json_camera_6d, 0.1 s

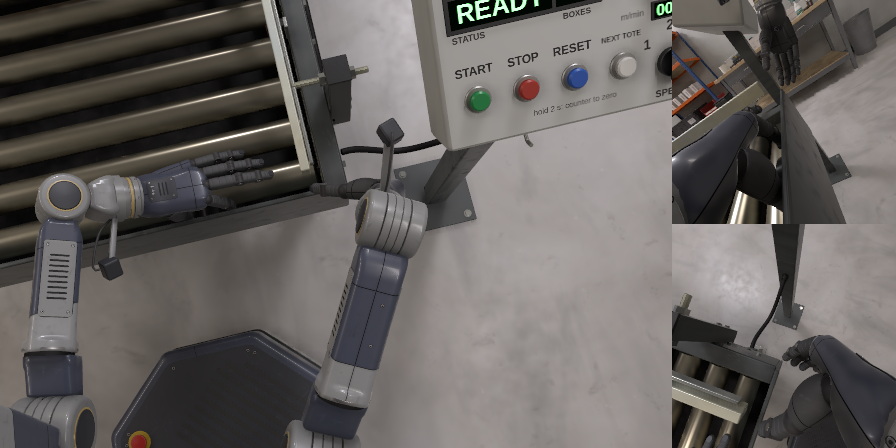R 14 -52 930, -65 -15 75, 76 -6 65, 86, tips 15 -3 124, 21 97 126, 3 98 126, -13 97 122, -28 98 106. L -184 -27 1006, 41 12 90, -87 33 36, 96, tips 15 10 124, 22 -63 126, 4 -153 102, -18 -145 97, -38 -123 85. Camera 1107, -1 -15 -99
{"right": {"position": [0.014, -0.052, 0.930], "rotation": [0.056, -0.987, -0.151, 0.759, -0.056, 0.648], "gripper": 0.086, "thumb": [0.015, -0.003, 0.124], "index": [0.021, 0.097, 0.126], "middle": [0.003, 0.098, 0.126], "ring": [-0.013, 0.097, 0.122], "little": [-0.028, 0.098, 0.106]}, "left": {"position": [-0.184, -0.027, 1.006], "rotation": [0.253, 0.936, -0.244, -0.874, 0.329, 0.357], "gripper": 0.096, "thumb": [0.015, 0.010, 0.124], "index": [0.022, -0.063, 0.126], "middle": [0.004, -0.153, 0.102], "ring": [-0.018, -0.145, 0.097], "little": [-0.038, -0.123, 0.085]}}

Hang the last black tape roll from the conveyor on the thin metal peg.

{"right": {"position": [0.014, -0.052, 0.930], "rotation": [0.056, -0.987, -0.151, 0.759, -0.056, 0.648], "gripper": 0.086, "thumb": [0.015, -0.003, 0.124], "index": [0.021, 0.097, 0.126], "middle": [0.003, 0.098, 0.126], "ring": [-0.013, 0.098, 0.122], "little": [-0.028, 0.099, 0.105]}, "left": {"position": [-0.186, -0.034, 0.976], "rotation": [0.257, 0.936, -0.241, -0.874, 0.332, 0.356], "gripper": 0.096, "thumb": [0.015, 0.008, 0.125], "index": [0.022, -0.060, 0.125], "middle": [0.004, -0.153, 0.102], "ring": [-0.018, -0.145, 0.097], "little": [-0.039, -0.123, 0.084]}}
